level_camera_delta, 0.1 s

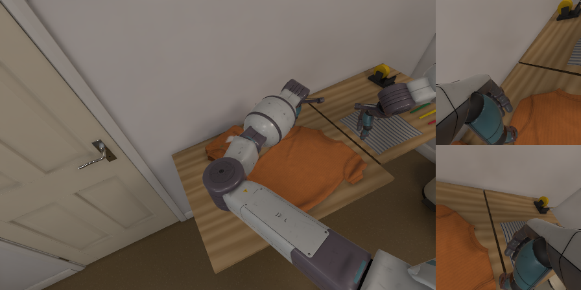R 495 783 639, -6 98 -16, 33 17 93, 37, tips 21 29 153, 30 87 154, 6 87 154. L 223 784 750, -2 99 -11, -9 -11 -99, 31, tips 21 -32 153, 30 -84 155, 6 -84 154. Base. Camera 1734, -13 77 63, 99 16 0

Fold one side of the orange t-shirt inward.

R487499511504488499500t500500500i500500500m500501500 L467499468503489500500t500500500i500500500m500500500 B500500500
